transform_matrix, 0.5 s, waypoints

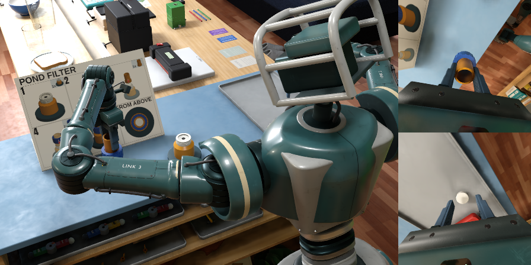R 595 -363 52, -1 0 -100, -43 -90 1, 51. L 465 363 176, -1 0 -100, -96 -27 1, 37. Base. Camera -628 575 1002, 73 -33 -60, -42 -91 -3
right matrix: 0.901 -0.433 -0.010 0.595 -0.433 -0.901 -0.003 -0.363 -0.008 0.007 -1.000 0.052; gripper: 0.051
left matrix: 0.274 -0.962 -0.006 0.465 -0.962 -0.274 0.001 0.363 -0.003 0.006 -1.000 0.176; gripper: 0.037
base: 0.000 0.000 0.000

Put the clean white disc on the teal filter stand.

right matrix: 0.901 -0.433 -0.009 0.594 -0.433 -0.901 -0.003 -0.355 -0.007 0.007 -1.000 0.022
left matrix: 0.274 -0.962 -0.006 0.465 -0.962 -0.274 0.001 0.363 -0.003 0.005 -1.000 0.177; gripper: 0.000
